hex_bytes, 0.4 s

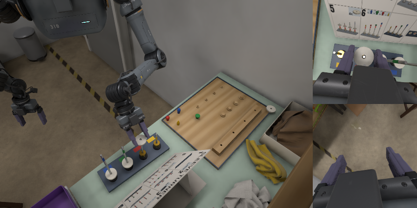R -626 801 555, 2 97 -25, -100 0 -7, 94. L -78 698 396, 37 79 -49, -80 0 -60, 47. Base. Camera 1632, -2 77 64, 100 2 0

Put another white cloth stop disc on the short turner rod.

8008008008008008000006C47FD9848008008009BB800800800
